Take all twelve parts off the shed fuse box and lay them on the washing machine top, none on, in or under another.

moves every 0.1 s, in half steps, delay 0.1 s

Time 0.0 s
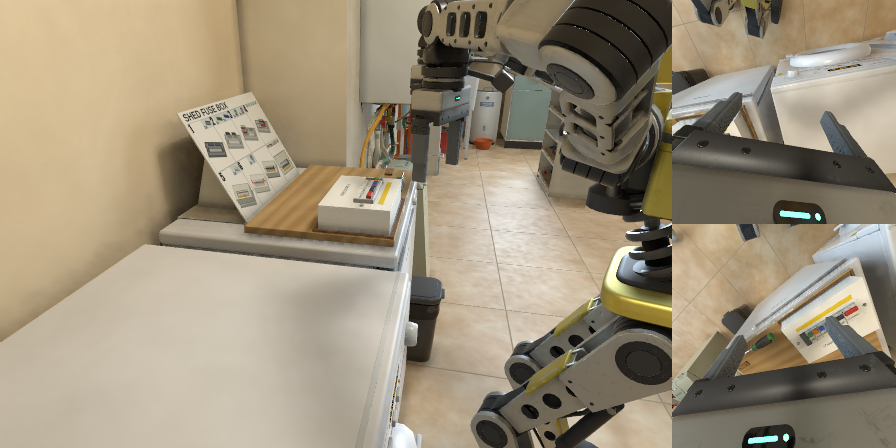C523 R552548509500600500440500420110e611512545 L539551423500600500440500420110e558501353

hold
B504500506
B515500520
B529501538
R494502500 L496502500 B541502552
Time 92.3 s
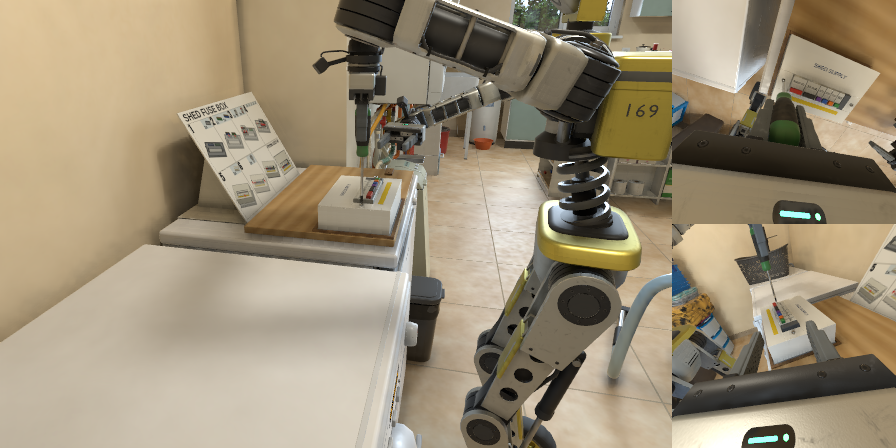C523 R535569543457514411410500544060e625533585 L512549477500600500531500595029e510493405

L501500502500608500500e496512501
L502500501500608500500
L502500499500608500500
L502500499500606500500
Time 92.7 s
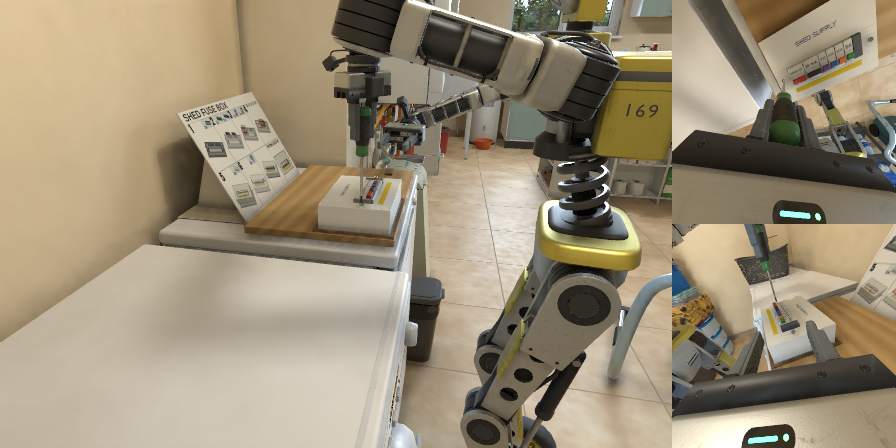C523 R535569543457514411410500544060e625533585 L512549477500600500590500545029e509496405

L500500500500606500500
L502500499499608498500e498508501
L501498498499608498500
L501498498500608500500
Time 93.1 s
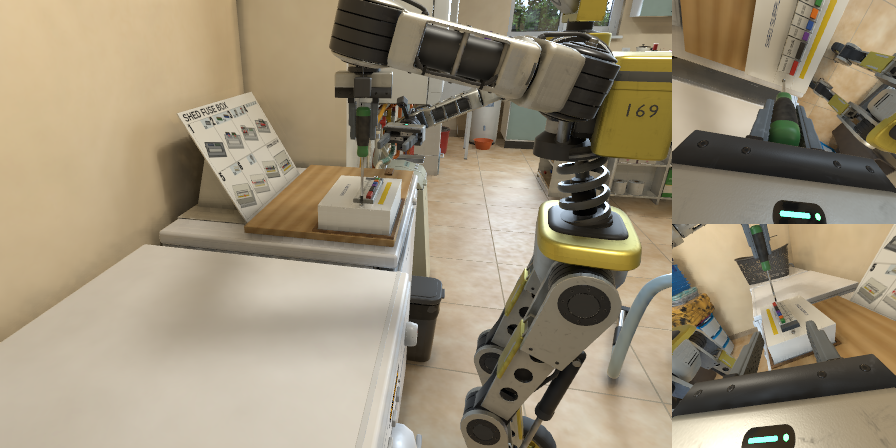C523 R535569543457514411410500544060e625533585 L512549477500600500595500468029e509498405

L500500500500608500500
L500500500500608500500
L500500500500608500500
L499500498500608500500e499504498
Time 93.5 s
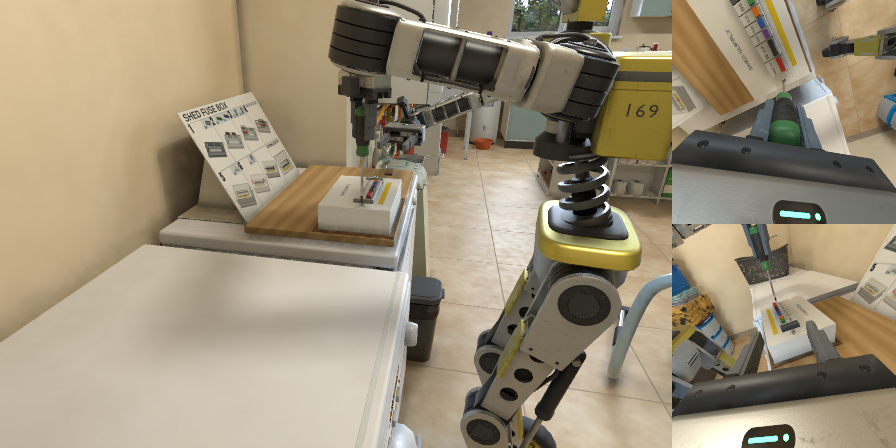C523 R535569543457514411410500544060e625533585 L512549477500600500544500410029e508502405

L499500498500608500500
L499500498500604500500
L499500498500582500500
L500500500500558500500
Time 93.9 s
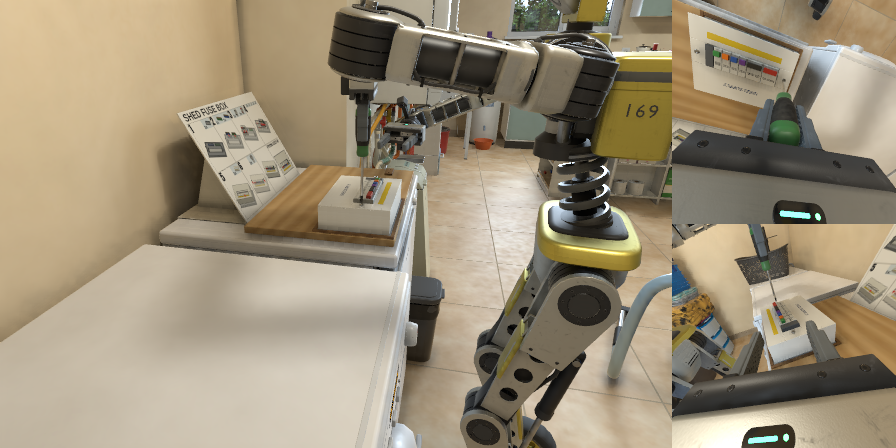C523 R535569543457514411410500544060e625534585 L512549477500600500469500405029e508503405

L500500500500532500500
hold
hold
L500504500
